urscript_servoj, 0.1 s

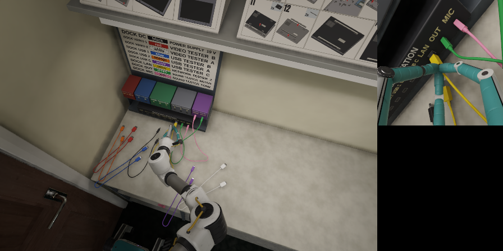R joints 76 28 -123 84 -5 -45 -65, 777 -65 47, 84 12 -52, -51 -13 -85, 0, tips 0 -8 199, 4 1 201, -5 1 200. Torso joints 464. Base. Camera 300 -313 1097, 44 15 -88, 34 -94 1
servoj([1.3211, 0.4844, -2.1544, 1.4576, -0.0794, -0.7903, -1.1406])
rq_move(255)
set_thumb([0.000, -0.008, 0.199])
set_index([0.004, 0.001, 0.201])
set_middle([-0.005, 0.001, 0.200])
set_torso([0.464])
set_base([0.000, 0.000, 0.0000])

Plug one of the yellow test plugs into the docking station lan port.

servoj([1.3303, 0.4902, -2.1528, 1.4492, -0.0680, -0.7511, -1.1465])
rq_move(254)
set_thumb([0.000, -0.005, 0.198])
set_index([-0.006, -0.003, 0.197])
set_middle([0.004, -0.002, 0.197])
set_base([0.000, 0.000, 0.0001])
